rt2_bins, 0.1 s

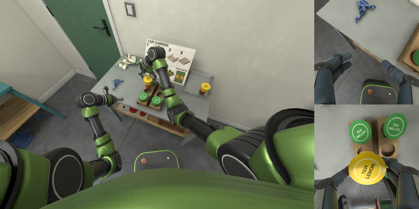R 645 4 959, -1 -1 -100, -48 -88 1, 56, tips 0 -36 145, 12 38 147, -12 36 147. L 527 253 900, 50 3 -87, 5 -100 0, 69, tips 0 44 144, 12 -43 145, -12 -42 145. Base. Head -6 60. Camera 101 -5 1536, 50 -5 -87, -10 -99 0

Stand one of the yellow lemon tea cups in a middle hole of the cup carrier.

0 128 128 121 128 128 128 171 128 128 128 128 128 128 128 128 128 128 128 128 128 128 128 114 128 128 128 128 128 128 128 128 128 128 128 128 128 128
